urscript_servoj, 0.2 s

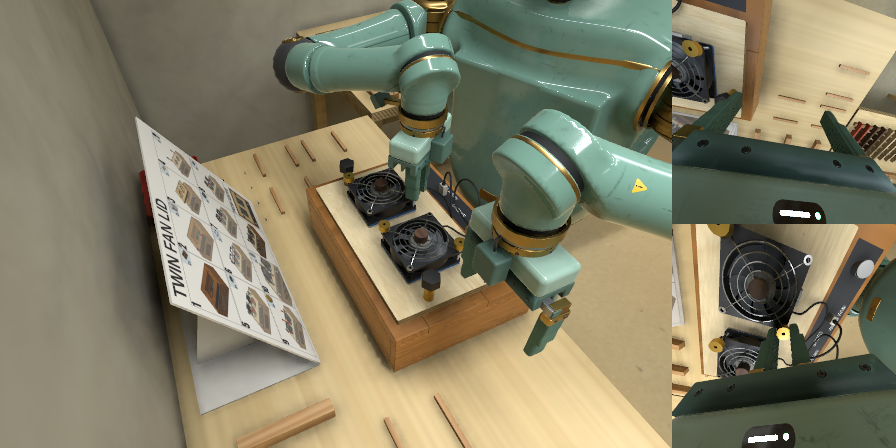R joints 100 16 -73 112 146 -134 -135, 388 -22 165, 0 0 -100, -98 -21 0, 17. L joints 109 41 -80 96 147 -133 -94, 514 210 202, 0 0 -100, 33 95 0, 110. Torso joints 269. Base. Camera 843 323 660, -44 -55 -71, -74 67 -6
servoj([1.7448, 0.2761, -1.2780, 1.9546, 2.5447, -2.3386, -2.3606]) # right
rq_move(216) # right
servoj([1.9095, 0.7163, -1.3962, 1.6703, 2.5692, -2.3145, -1.6385]) # left
rq_move(0) # left
set_torso([0.269])
set_base([0.000, 0.000, 0.0000])

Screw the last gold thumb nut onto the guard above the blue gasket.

servoj([1.7449, 0.2766, -1.2779, 1.9549, 2.5444, -2.3380, -2.3595]) # right
rq_move(255) # right
set_base([0.000, 0.000, -0.0002])
